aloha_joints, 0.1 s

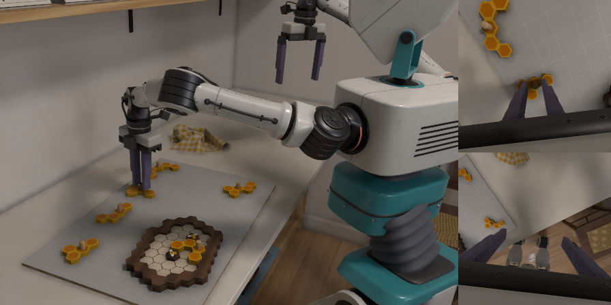R joints 116 3 -77 66 -70 112 -110, 440 10 328, 0 0 -100, 0 -100 0, 128. L joints -58 120 35 75 113 -70 -65, 483 506 42, 0 0 -100, -93 -38 0, 32. Torso joints 280. Base. Camera -579 840 650, 78 -46 -41, -48 -87 5
[-1.012, 2.097, 0.609, 1.306, 1.980, -1.218, -1.132, 0.25, 2.031, 0.061, -1.352, 1.153, -1.224, 1.962, -1.928, 1.00, 0.280, 0.000, 0.000, 0.000]

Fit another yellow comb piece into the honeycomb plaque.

[-1.007, 2.104, 0.580, 1.307, 1.995, -1.195, -1.138, 0.06, 2.030, 0.061, -1.352, 1.154, -1.224, 1.962, -1.928, 1.00, 0.280, 0.000, 0.000, 0.000]
